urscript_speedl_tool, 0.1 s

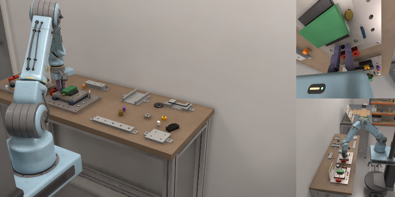R -429 686 1540, 1 100 0, -71 0 -70, 13. Base. Camera 743, 0 43 90, 100 0 0

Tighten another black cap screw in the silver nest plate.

speedl(in_tool([0.014, 0.002, -0.001, 0.00, -0.04, -1.94]), a=5)
rq_move(212)
set_base([0.000, 0.000, 0.00])
